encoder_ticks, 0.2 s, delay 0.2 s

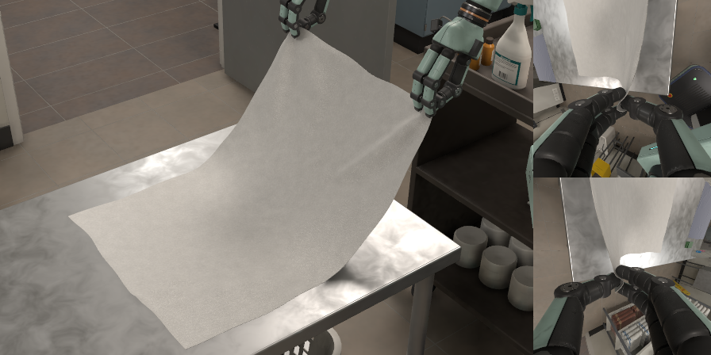R joints 30 30 23 72 -21 65 -78, 736 -380 315, 43 35 -83, 58 60 55, 0, tips 0 -14 174, 15 -2 176, -15 1 176. L joints -83 36 -32 103 -49 81 85, 424 -69 317, 36 36 -86, -61 -61 -51, 0, tips 0 9 176, 15 -3 178, -15 -2 178. Torso joints 584. Camera 483 1478 1191, 14 -81 -57, -99 -17 0
2386,2384,2305,2873,1804,2789,1161,0,0,-14,174,15,-2,176,-15,1,176,1102,2456,1685,3220,1491,2968,3019,0,0,9,176,15,-3,178,-15,-2,178,584

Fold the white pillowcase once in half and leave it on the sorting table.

2236,2398,2246,2672,1643,3024,1185,0,0,3,166,15,-14,169,-15,-14,169,1144,2379,1670,3076,1472,3149,2802,0,0,-14,163,15,16,168,-15,16,168,584
